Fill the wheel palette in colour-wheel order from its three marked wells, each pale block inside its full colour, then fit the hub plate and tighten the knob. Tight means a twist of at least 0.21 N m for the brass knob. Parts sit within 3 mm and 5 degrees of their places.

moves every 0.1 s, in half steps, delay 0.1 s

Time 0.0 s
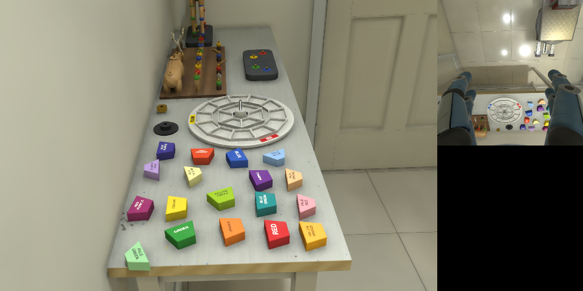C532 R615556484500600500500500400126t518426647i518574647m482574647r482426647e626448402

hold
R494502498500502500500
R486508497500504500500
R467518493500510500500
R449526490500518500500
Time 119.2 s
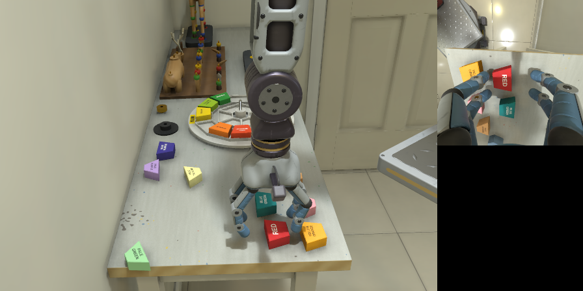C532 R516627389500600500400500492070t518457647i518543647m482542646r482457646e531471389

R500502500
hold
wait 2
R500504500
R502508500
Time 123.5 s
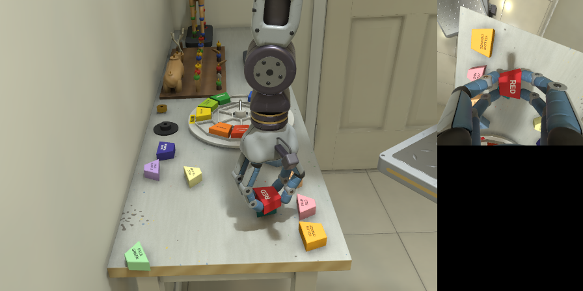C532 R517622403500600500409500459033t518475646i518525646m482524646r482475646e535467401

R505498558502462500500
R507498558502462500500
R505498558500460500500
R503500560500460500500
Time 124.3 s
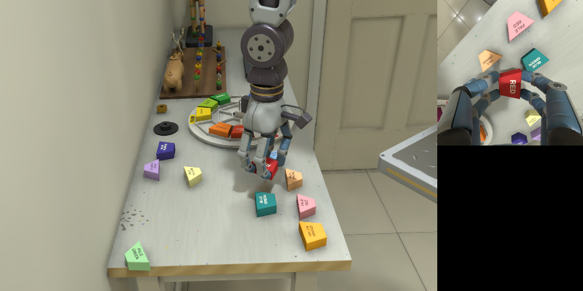C532 R518622428500600500445500416033t518475646i518525646m482524646r482475646e539467420

R503500558500460500500
R503498560500462500500
R505498558500462500500
R503500558502462500500
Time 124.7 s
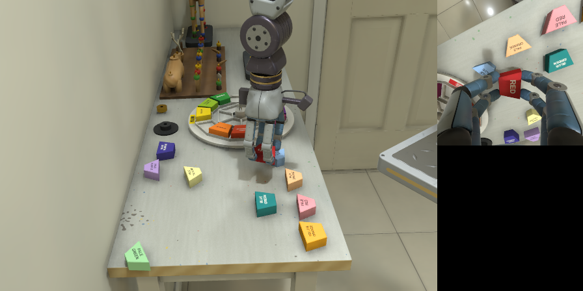C532 R519622440500600500471500404033t518475646i518525646m482524646r482475646e542468428

R503500558502460500500
R503498558500460500500
R503496560500462500500
R503498560500462500500
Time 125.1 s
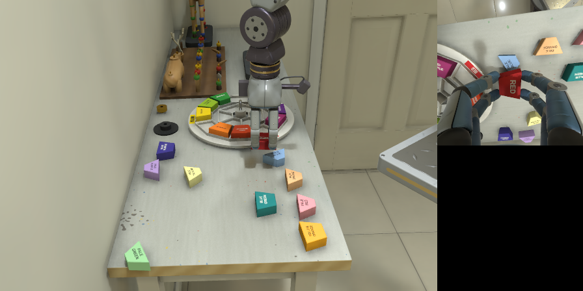C532 R519622452500600500499500400033t518475646i518525646m482524646r482475646e545470435

R503498558500460500500
R501500560502460500500
R503500560502462500500
R503500560500462500500
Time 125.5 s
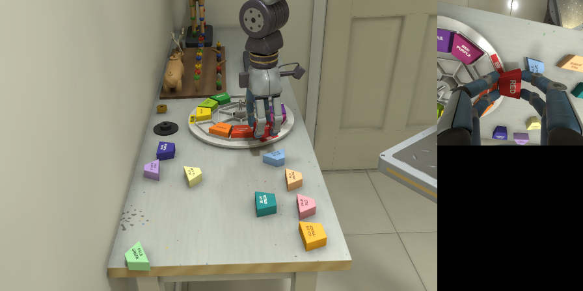C532 R520622465500600500527500404033t518475646i518525646m482524646r482475646e548471442

R503500556500464500500
R502502550502468500500
R501508538502474500500
R500516526500482500500
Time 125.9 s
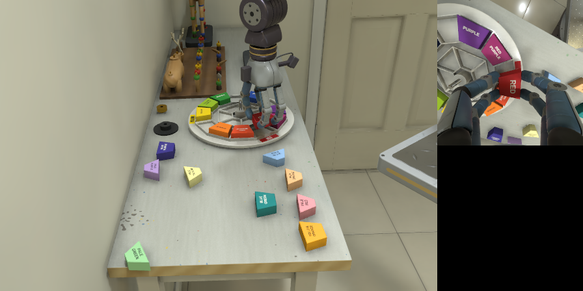C532 R520622475500600501548501413033t518475646i518525646m482524646r482475646e550474448

R501520514500490500500
R502520506
R500514498
R500510498
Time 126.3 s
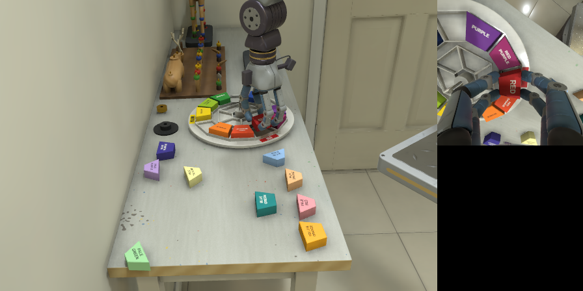C532 R521626477500600500552500415033t518475646i518525646m482524646r482475646e549477450

hold
hold
R502500498
hold
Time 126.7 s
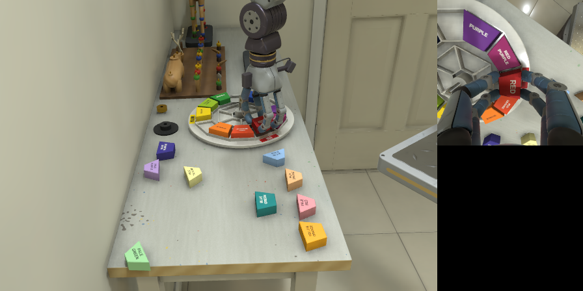C532 R521627476500600501552501415033t518475646i518525646m482524646r482475646e549478450

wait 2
R500500500
R502504500
R500508498498498500500
R500510498
